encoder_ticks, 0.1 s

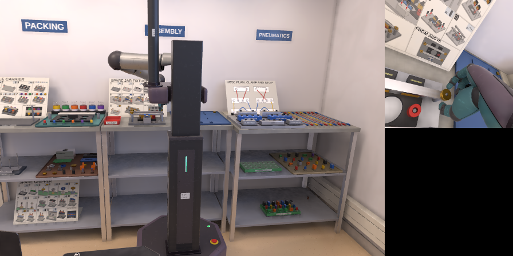R joints -76 89 -67 119 127 39 -44, 492 94 89, 0 0 -100, 96 -28 0, 19, tips 15 22 124, 15 70 125, 7 43 74, -10 40 66, -21 39 59. Torso joints 837. Base. Camera -1489 188 472, 96 -15 -25, -15 -99 3
1183,3060,1283,3402,3495,2496,1545,19,15,22,124,15,70,125,7,43,74,-10,40,66,-21,39,59,837,0,0,2048

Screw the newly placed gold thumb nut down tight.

1193,3114,1254,3418,3594,2619,1390,20,15,22,124,15,73,125,7,44,75,-10,40,67,-21,39,60,837,0,0,2048
